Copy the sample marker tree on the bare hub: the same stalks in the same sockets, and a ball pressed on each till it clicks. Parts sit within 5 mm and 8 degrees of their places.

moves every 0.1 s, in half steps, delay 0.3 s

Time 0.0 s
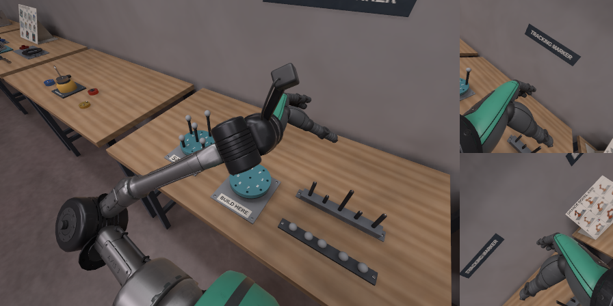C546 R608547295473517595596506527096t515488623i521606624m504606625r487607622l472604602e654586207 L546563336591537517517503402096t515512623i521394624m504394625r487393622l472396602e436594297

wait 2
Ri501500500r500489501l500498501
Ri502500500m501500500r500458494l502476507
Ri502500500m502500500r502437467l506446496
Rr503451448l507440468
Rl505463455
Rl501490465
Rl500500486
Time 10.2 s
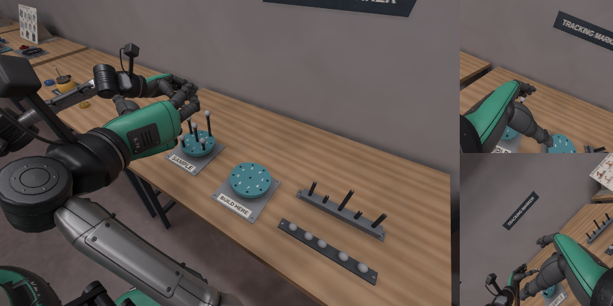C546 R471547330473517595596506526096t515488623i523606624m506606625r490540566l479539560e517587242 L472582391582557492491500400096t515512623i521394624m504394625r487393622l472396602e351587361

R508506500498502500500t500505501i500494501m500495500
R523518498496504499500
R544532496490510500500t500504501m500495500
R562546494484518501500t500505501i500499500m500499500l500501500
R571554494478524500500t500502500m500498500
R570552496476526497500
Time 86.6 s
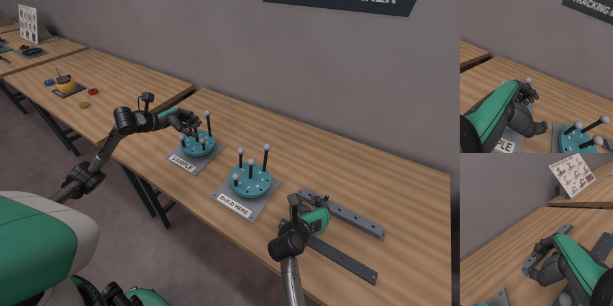C546 R565643335505552585600500494022t515528624i523566625m506566625r490540566l479539560e524621213 L472611391582557492491500400051t515486625i521420626m504419625r488419622l473417609e371647367

R519506506
R505502503500500500500
hold
hold
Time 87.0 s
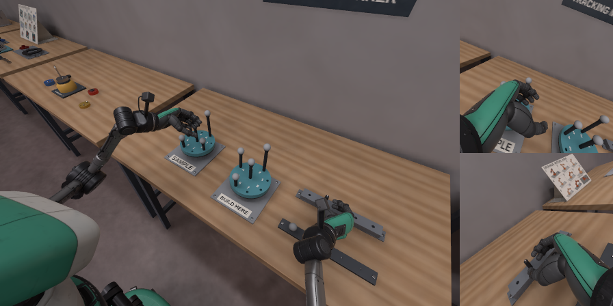C546 R578646334508551585600500491022t515528624i523566625m506566625r490540566l478539560e524621215 L472611391582557492491500400051t515486625i521420626m504419625r488419622l473417609e371647367

R499508514
R501516527
R502518533
R502512531
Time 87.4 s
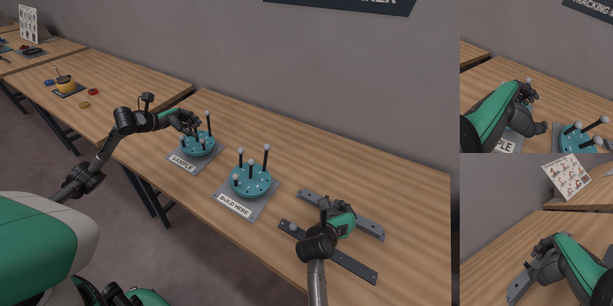C546 R579647336508551585600500491022t515528624i523566625m506566625r490540566l478539560e525622217 L472611391582557492491500400051t515486625i521420626m504419625r488419622l473417609e371647367

R502506519
R501500506
hold
Rt500503500i500498500m500498500
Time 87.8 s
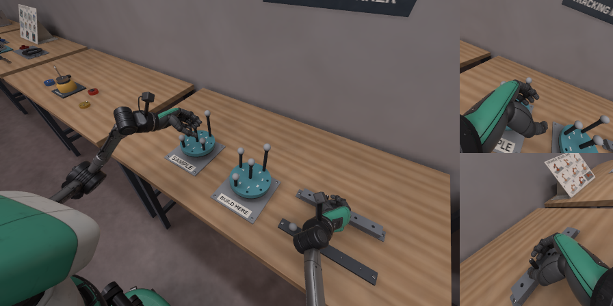C546 R579649342508552585600500491022t515528624i523566625m506566625r490540566l478539560e526622222 L472611391582557492491500400051t515486625i521420626m504419625r488419622l473417609e371647367

Rt500505500i500496500m500496500
Rt500505500i500496500m500496500
Rt500505500i500496500m500495500
Rt500504500i500496500m500495500
Rt500504500i500495500m500495500
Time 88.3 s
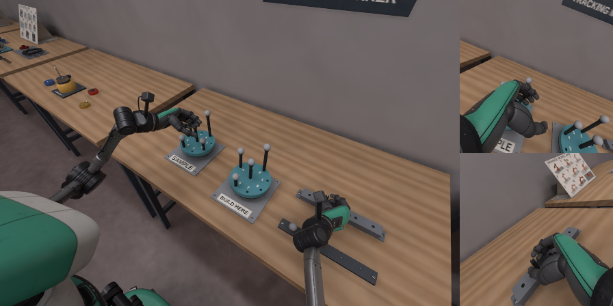C546 R579650342508551585600500491018t515531624i523564625m506564625r490540566l478539560e526622223 L472611391582557492491500400051t515486625i521420626m504419625r488419622l473417609e371647367

Ri500495500m500495500
Rt500502500i500499500m500499500
Rt500507498i500499499m500498499r500500499l500500499
Rt501511496i499497498m500497497r500500497l501500497
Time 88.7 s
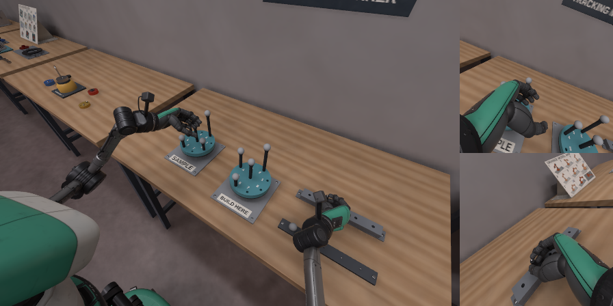C546 R580649342508551585600500491008t515535625i524559626m506558626r490540566l478539560e526622223 L472611391582557492491500400051t515486625i521420626m504419625r488419622l473417609e371647367

Rm500496498
Ri499495499m500495498r500500497l501501497
R500496500r500500497l501500497e500492500
R500482500m499494498r500500497l500500498
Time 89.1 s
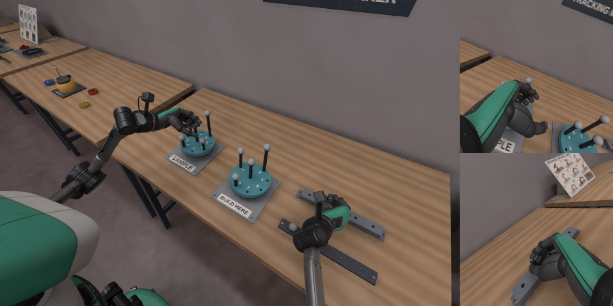C546 R580650342508552585600500491007t515537624i524559625m506558625r490540564l479539558e526622223 L472611391582557492491500400051t515486625i521420626m504419625r488419622l473417609e371647367

R496466499r500500497l500500498
R479462502
R460468506500496500500m500495498r500501497l500501498
R435476511498490500500
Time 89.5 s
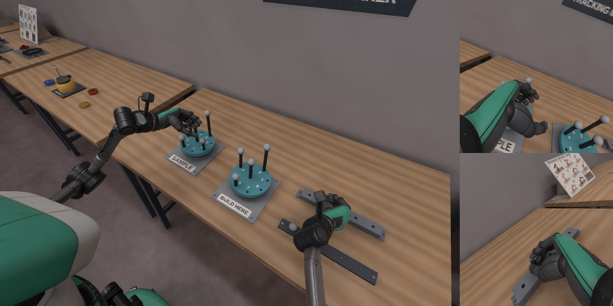C546 R580647342508551585600500491007t515536624i524558626m506558625r490540560l479539555e526621222 L472611391582557492491500400051t515486625i521420626m504419625r488419622l473417609e371647367

R413480515496484499500
R400480519496480499500r499501499l500501499
R398482519496476499500
R398484519496476501500e499488496
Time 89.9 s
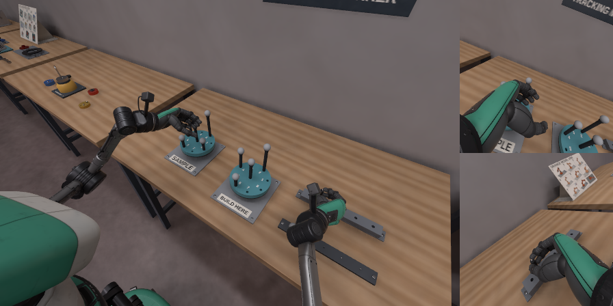C546 R571642343505552585600500494006t515536624i524558626m506557625r490541558l479540553e526620221 L472611391582557492491500400051t515486625i521420626m504419625r488419622l473417609e371647367

R400486519496476501500i499495498r500501499l500501499e500486502
R400488521498480500500e500488508
R407494518498484500500
R428500512
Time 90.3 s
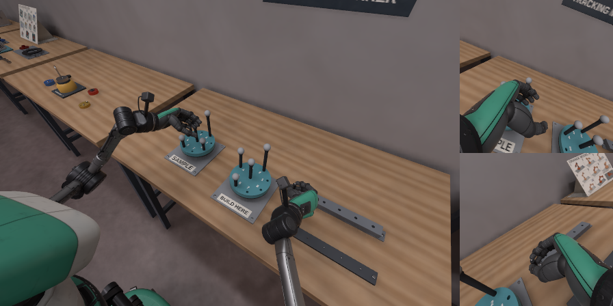C546 R550638347492554584600499509006t515536624i524558626m506557625r490542557l478541552e525618220 L472611391582557492491500400051t515486625i521420626m504419625r488419622l473417609e371647367

R454510507
R479508504
R493502503500498502500
hold
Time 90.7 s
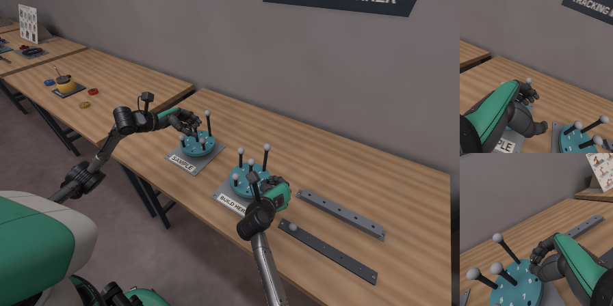C546 R529637351483556581598499520006t515536624i524558625m506557625r490542556l478542551e526617223 L472611391582557492491500400051t515486625i521420626m504419625r488419622l473417609e371647366

hold
hold
R500500498
R500502498
